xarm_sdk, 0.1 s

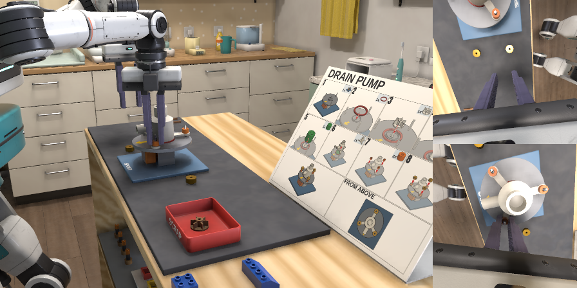R 513 -101 103, 0 0 -100, 100 0 0, 15. L 426 126 137, 0 0 -100, -93 -36 0, 34. Camera 613 -1081 416, 4 95 -32, 100 -4 0
right.set_servo_cartesian([512.6, -101.4, 102.9, 179.8, 0.0, 90.0])
right.set_gripper_position(100)
left.set_servo_cartesian([425.7, 126.1, 136.8, -180.0, 0.1, -68.9])
left.set_gripper_position(227)

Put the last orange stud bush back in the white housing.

right.set_servo_cartesian([511.6, -101.3, 102.9, 179.8, 0.0, 90.0])
right.set_gripper_position(193)
